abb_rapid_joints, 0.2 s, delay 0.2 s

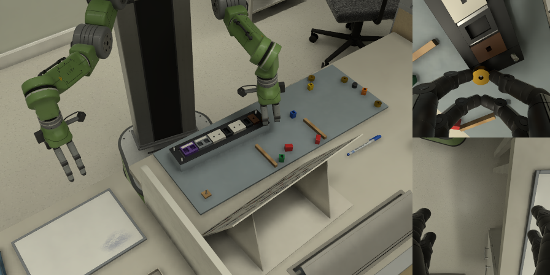R joints 35 -20 73 56 127 138 77, 407 -428 92, 0 0 -100, 97 25 0, 126, tips 18 -74 147, 18 74 147, -18 74 147, -18 -74 147. L joints -4 -32 84 48 34 -122 25, 465 201 67, 5 13 -99, -94 35 0, 17, tips 18 16 145, 18 -17 145, -18 -6 143, -18 6 143. Torso joints 677. Base. Camera 1370 -361 1129, -63 24 -74, 37 93 -2
T_ROB_R: MoveAbsJ [35.3,-20.4,73.1,55.5,127.4,138.4,77.2], vmax, fine, tool0;
T_ROB_R: g_MoveTo 126.1;
T_ROB_R: Set_thumb [18.4,-73.8,146.7];
T_ROB_R: Set_index [18.4,73.7,146.7];
T_ROB_R: Set_middle [-18.4,73.7,146.7];
T_ROB_R: Set_ring [-18.4,-73.7,146.7];
T_ROB_L: MoveAbsJ [-4.4,-31.8,84.0,48.4,34.4,-121.9,24.7], vmax, fine, tool0;
T_ROB_L: g_MoveTo 17.4;
T_ROB_L: Set_thumb [18.3,16.0,145.2];
T_ROB_L: Set_index [18.4,-17.4,145.1];
T_ROB_L: Set_middle [-18.4,-5.8,142.7];
T_ROB_L: Set_ring [-18.4,5.9,142.7];
Set_torso [677.3];
Set_base [0.0,0.0,0.0];

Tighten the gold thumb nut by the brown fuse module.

T_ROB_R: MoveAbsJ [35.3,-20.3,73.1,55.5,127.4,138.4,77.2], vmax, fine, tool0;
T_ROB_R: Set_index [18.4,73.6,146.7];
T_ROB_R: Set_middle [-18.4,73.6,146.7];
T_ROB_R: Set_ring [-18.4,-73.6,146.7];
T_ROB_L: MoveAbsJ [-2.8,-32.0,77.7,58.1,37.3,-118.8,-28.0], vmax, fine, tool0;
T_ROB_L: g_MoveTo 18.7;
T_ROB_L: Set_thumb [18.3,17.7,145.4];
T_ROB_L: Set_index [18.4,-19.0,145.3];
T_ROB_L: Set_middle [-18.4,-7.4,142.8];
T_ROB_L: Set_ring [-18.4,7.5,142.9];
Set_base [0.0,-0.1,0.0];
